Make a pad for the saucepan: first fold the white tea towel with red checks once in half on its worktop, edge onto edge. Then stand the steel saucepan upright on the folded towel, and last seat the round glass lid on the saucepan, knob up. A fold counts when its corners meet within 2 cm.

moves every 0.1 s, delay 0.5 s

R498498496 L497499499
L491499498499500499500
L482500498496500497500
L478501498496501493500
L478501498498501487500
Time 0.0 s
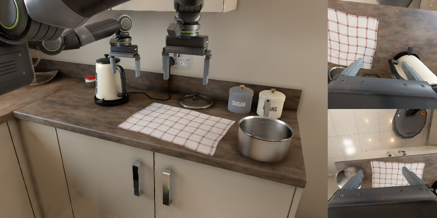C524 R520560426500600500408500538110e515484356 L461582516500600500408500538110e399538477

R498498497 L480501498499501484500
L481501498500501484500
L480501499501501486500
L478501500503501489500
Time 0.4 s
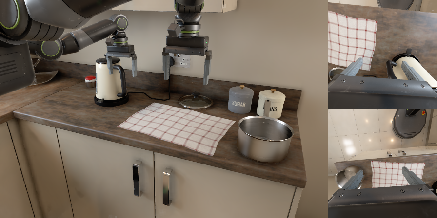C524 R520560426500600500408500539110e515484356 L457582516503600496408505538110e397544477

Re501503498 L476501501504502490500
L476501501505502490500
L468501503507501492500
L457502505510499494500
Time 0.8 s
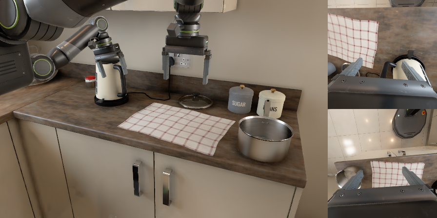C524 R520560426500600500408500538110e515483356 L449583516524597495411524540110e388561472

Re501503498 L450503507512498497500
L448504509513497501500
L452504509512496504500
L459504508510496506500
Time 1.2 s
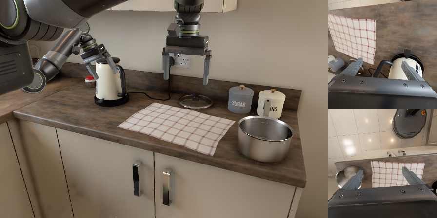C524 R520560426500600500408500538110e515484356 L439584516540592501418536544110e380573466

L467503506508496506500
Re502504498 L475502505506497505500
L484501503503498503500
hold
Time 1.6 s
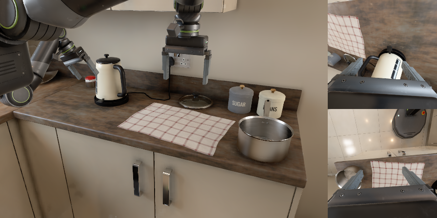C524 R519560426500600500408500538110e515484356 L416585520544588520418530548110e368583460

hold
hold
hold
hold
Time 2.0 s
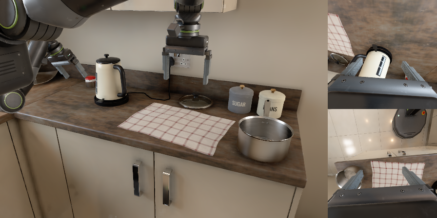C524 R520560426500600500408500539110e515484356 L403586522536588532413518546110e362588456

L498499498
hold
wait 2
R498501497e501506499 L498502500
R498508497e501512499 L498509500e501509500
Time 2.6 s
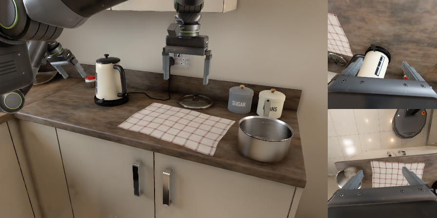C524 R520560426500600500408500538110e515484356 L403586522535588532413518546110e361588456

R498516497e500516500 L498517499e501516499
R498522498e499516501 L499522499e501520498
R499523498e499517502 L499524500e501522498
R499521498e500520501 L499522500e501521500
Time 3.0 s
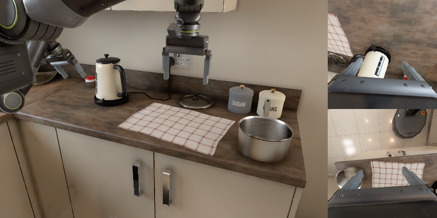C524 R520560426500600500408500538110e515483356 L402586522535588532413518546110e361588456

R498516498e501525499 L498516499e502520503
R498508498e501519498 L498508499e502512504
hold
hold
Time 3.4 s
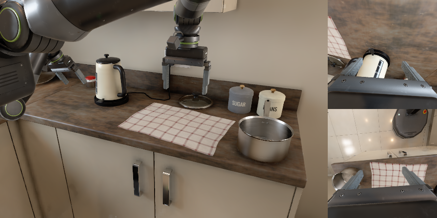C524 R520568426500600500408500539110e515490356 L402594522535588532413518546110e361595455

hold
hold
hold
L499500500
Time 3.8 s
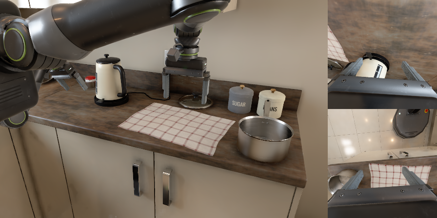C524 R520575426500600500408500538110e515499356 L402601522535588532413518546110e361603456

R501499499501500499500
R504499501502499499500e503510496
R508499503504498499500e503518496
R512500506505498498500e505521494
R515501508506497497500e506526494
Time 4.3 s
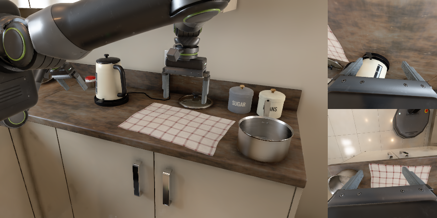C524 R520575426500600500408500538110e515499356 L402601522535588532413518546110e361603456

R517502510507497497500e506532495
R519504513508497496500
R521506515508497496500
R521508517508497496500
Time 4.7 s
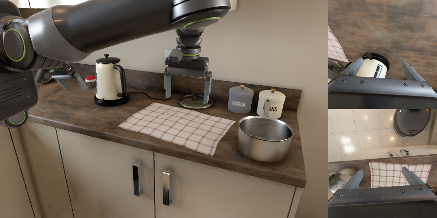C524 R522576428501600503407499537110e516502355 L402601522535588532413518546110e361603456

R521510520508497496500
R519513524508497496500
R516516527507496496500
R512518531506496497500
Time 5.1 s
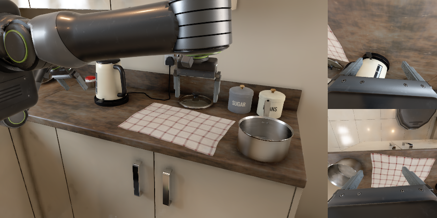C524 R530577433505599514406500533110e518515353 L402601522535588532413518546110e361603456

R507520535505496498500
R501522538504495498500
R495522541503494499500
R488521545502494500500
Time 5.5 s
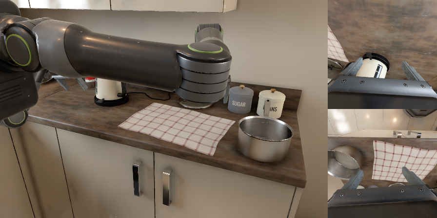C524 R540582443508596526404501528110e520536357 L402601522535588532413518546110e361603456

R481520548501493500500
R474519549500491500500
R469516548499491500500
R464512548498490500500
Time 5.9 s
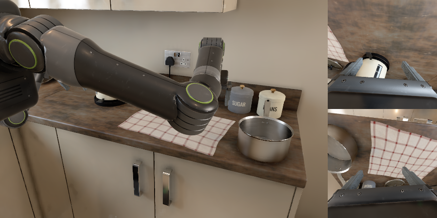C524 R544592458509594534402501521110e517559373 L402601522535588532413518546110e361603456

R461508546498489500500
R459506542498489500500
R459503537497490500500
R460500533497490500500
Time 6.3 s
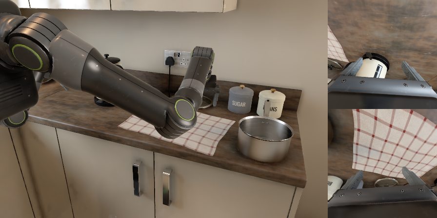C524 R538600477504593536401500511110e509575396 L402601522535588532413518546110e361603456

R463498528498491499500
R467498523498492499500
R472497518498493499500
R479497513499495500500
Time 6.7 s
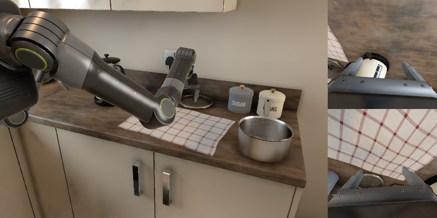C524 R520607501497594533400500493110e496581419 L402601522535588532413518546110e361603456

R486497507500497500500
R492498503
R496498500500499500500
R499499499
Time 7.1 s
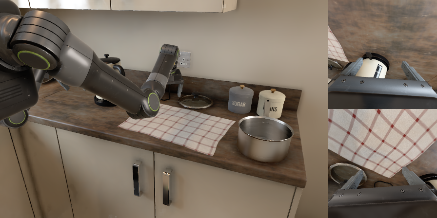C524 R506607513494596529402500480110e485581434 L402601522535588532413518546110e361603455

hold
hold
hold
hold
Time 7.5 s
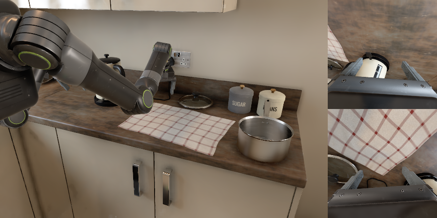C524 R498606518493596527404500474110e480580438 L402601522535588532413518546110e361603455

R497498498
hold
R498498499
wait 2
R497499508500500500460
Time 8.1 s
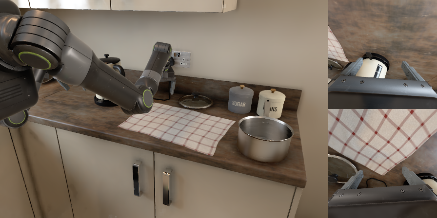C524 R498606518492596526404500473110e480580438 L402601522535588532413518546110e361603455

R495500517500500500460
R493507523500501499460
R493515524
R494520521501500500460
R495521516501500500460
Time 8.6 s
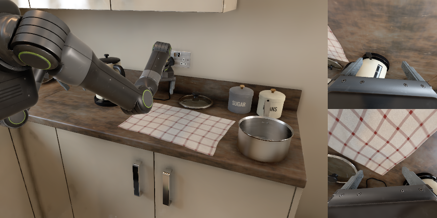C524 R497606518492596526404500473110e480580438 L402601522535588532413518546110e361603455

R496518511500500499462
R497513507500500499500
R498505504
R499501500
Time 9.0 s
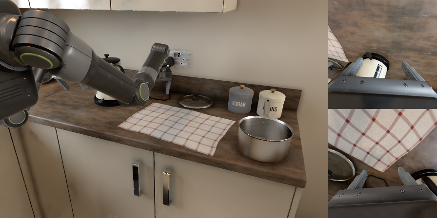C524 R495610527493596526403500474080e476576446 L402601522535588532413518546110e361603455

hold
hold
hold
R499500500
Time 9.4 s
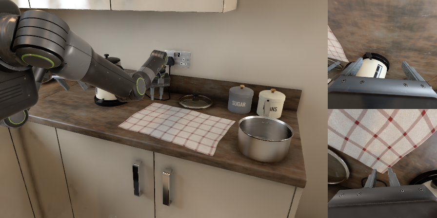C524 R494618533493596526404500474028e473573450 L402601522535588532413518546110e361603455

R498502502
R498503503
R498503502
R498502502
R498502502
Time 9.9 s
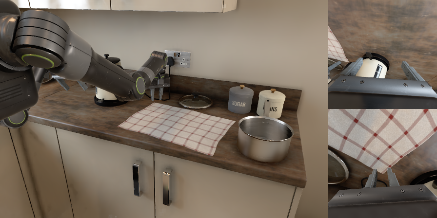C524 R494618534493596526404500474028e473573450 L402601522535588532413518546110e361603455

R498503502
R498503503
R498502502
R498502502501500500500
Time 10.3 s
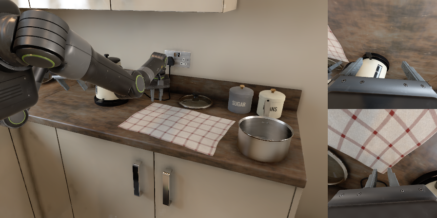C524 R494620535493596526404500474028e473572451 L402601522535588532413518546110e361603455

R498503501
R498504501
R498503501
R498503500
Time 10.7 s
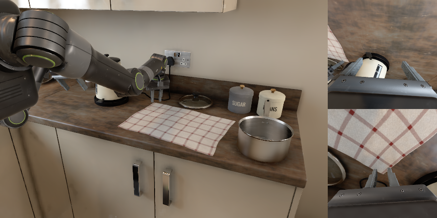C524 R493622537493596526404500474028e472569453 L402601522535588532413518546110e361603455

R498503500
R498503501
R498503501
R498502500
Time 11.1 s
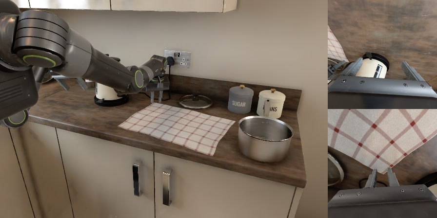C524 R493624539493596527404500474028e472568454 L402601522535588532413518546110e361603455

R498502500
R498503499
R498504498
R498499496
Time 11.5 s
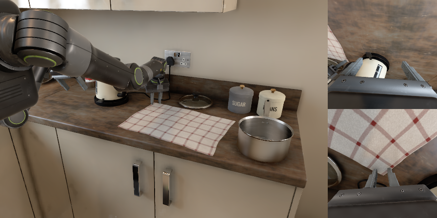C524 R493626540493596527404500474028e471566456 L402601522535588532413518546110e361603455

hold
hold
hold
hold
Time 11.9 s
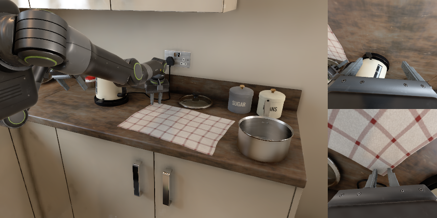C524 R493627541493596527404500474028e471562458 L402601522535588532413518546110e361603455

hold
R499500496500500500490
R499500496500500500490
R499501496500500500490
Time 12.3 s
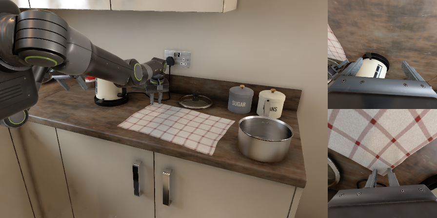C524 R493627541493596527404500474028e471563458 L402601522535588532413518546110e361603455

R499501497500500500490
R498501497500500500491
R498501497500500500491
R498501497499500500491
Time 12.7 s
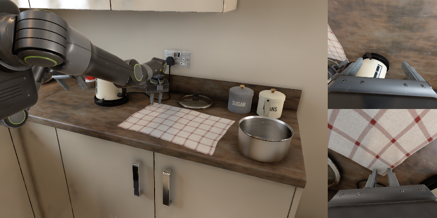C524 R493627541493596527404500474028e471564457 L402601522535588532413518546110e361603455

hold
R498501496500500500495
hold
hold
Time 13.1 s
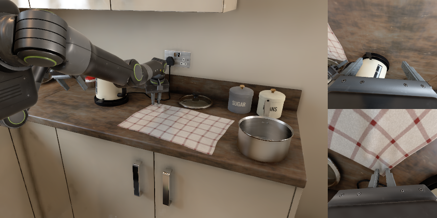C524 R493627541493596527404500474017e471563457 L402601522535588532413518546110e361603455

hold
hold
hold
R502490494
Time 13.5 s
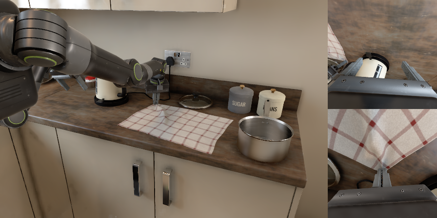C524 R493627541493596527404500474002e471563458 L402601522535588532413518546110e361603455

R506481490
R511472488
R513466486
R518465485501503500500
R523468484501508500500
R529472483503514499500
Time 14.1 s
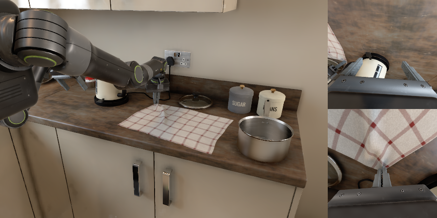C524 R494625540493596527404500474002e471565456 L402601522535588532413518546110e361603455

R534474483504519498500
R536476482504521498500
R537477481505521498500
R538481480505522498500
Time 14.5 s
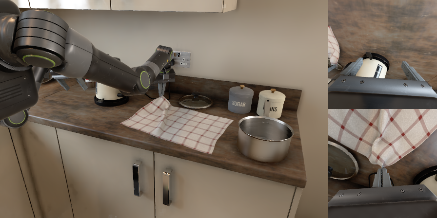C524 R500612535494596528403501476002e477568451 L402601522535588532413518546110e361603455

R539484480505522499500
R539490480504521499500
R539496480504521498500
R538502480504520498500
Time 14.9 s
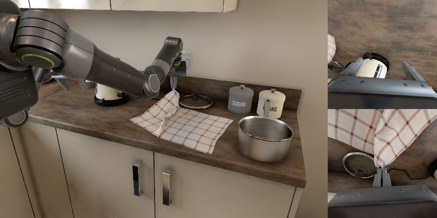C524 R517599527505594534400503506002e486569444 L402601522535588532413518546110e361603455

R537507480504518498500
R536512480504517498500
R535514480504517498500
R534517481504517498500
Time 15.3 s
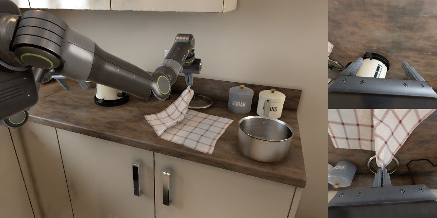C524 R535594518519591536408503539002e494569436 L402601522535588532413518546110e361603455

R532518482503517498500
R527518484503514499500
R522518487502510499500
R518521488501505499500
